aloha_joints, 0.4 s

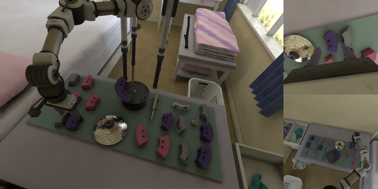R joints 47 95 -102 71 -81 80 21, 850 -135 94, -1 1 -100, 2 -100 -1, 65. Torso joints 633. Base. Camera 1068 210 604, -63 -12 -76, -26 96 7
[0.826, 1.655, -1.787, 1.239, -1.406, 1.397, 0.364, 0.59, 0.633, 0.000, 0.000, 0.000]

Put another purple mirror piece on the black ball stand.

[0.824, 1.633, -1.806, 1.240, -1.430, 1.367, 0.370, 0.57, 0.633, 0.000, 0.000, 0.000]
